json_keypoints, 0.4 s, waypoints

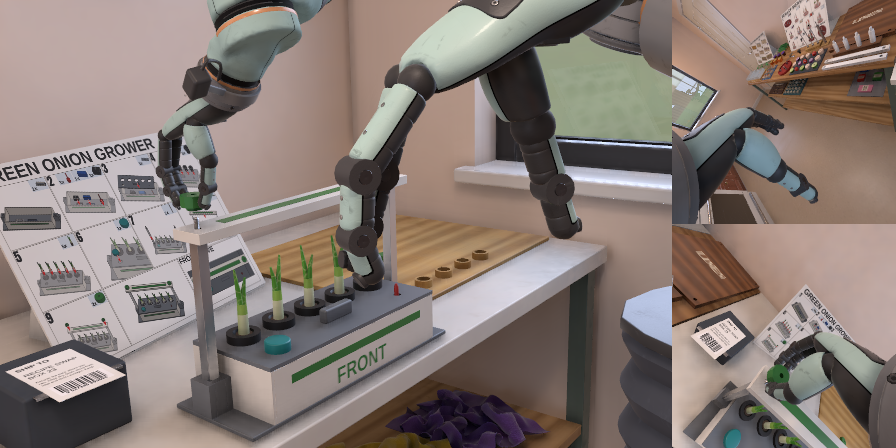R 464 -408 255, 0 0 -100, 47 -88 0, 22, tips 13 21 104, 20 55 105, 5 57 105. L 457 115 334, 0 0 -100, -100 0 0, 81, tips 13 10 103, 18 -89 104, 3 -90 105. Base. Camera 628 387 421, -37 -90 -25, -92 39 -5
{"right": {"points": [464.0, -407.4, 375.5, 454.0, -388.9, 255.5, 473.8, -426.2, 255.5], "thumb": [13.2, 21.4, 104.1], "index": [19.8, 55.2, 104.9], "middle": [5.1, 57.1, 105.3]}, "left": {"points": [457.7, 114.9, 454.3, 407.2, 115.0, 334.4, 507.8, 115.0, 334.2], "thumb": [12.7, 10.3, 103.3], "index": [17.8, -89.0, 104.3], "middle": [3.5, -89.5, 105.2]}, "base": [0.0, 0.0, 0.000]}

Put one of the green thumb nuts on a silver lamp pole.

{"right": {"points": [463.2, -410.9, 356.2, 457.5, -398.5, 236.2, 470.0, -422.1, 236.1], "thumb": [12.9, 29.4, 102.3], "index": [19.1, 51.5, 103.9], "middle": [5.1, 52.7, 103.4]}, "left": {"points": [457.6, 115.1, 454.2, 407.1, 115.0, 334.3, 507.7, 115.1, 334.1]}, "base": [-0.1, 0.1, 0.000]}
